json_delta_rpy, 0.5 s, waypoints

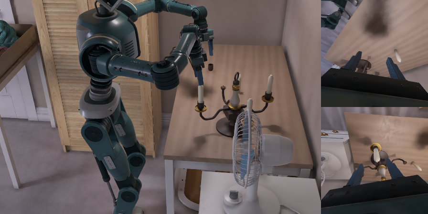R 422 -107 1110, 17 3 -99, -21 98 0, 64. L 451 254 1042, 13 -22 -97, 85 53 0, 72. Base. Camera 398 -1610 1940, -8 84 -54, 100 7 -3

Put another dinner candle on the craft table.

{"right": {"position": {"x": 12.2, "y": 12.2, "z": -78.4}, "rotation": {"roll": 0.0, "pitch": 0.0, "yaw": 0.1}, "grip": 0.50}, "left": {"rotation": {"roll": 0.0, "pitch": 0.0, "yaw": 0.1}}, "base": {"forward": 0.1, "left": 0.1, "turn_left": 0.0}}
